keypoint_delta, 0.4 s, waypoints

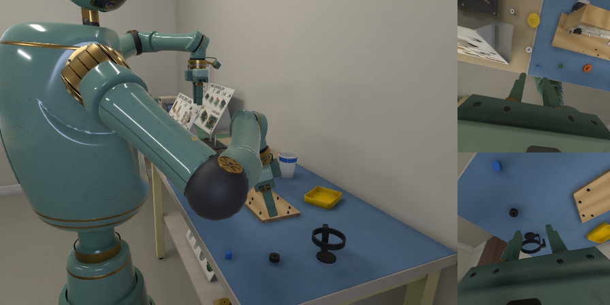R 111 364 723, 31 95 3, 0 -3 100, 48. L -114 186 1229, 0 100 0, 38 0 -92, 32. Base. Camera 486, 1 30 95, 100 -2 0

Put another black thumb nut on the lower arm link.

R533508460487504511413515479 L500500500 B500500500
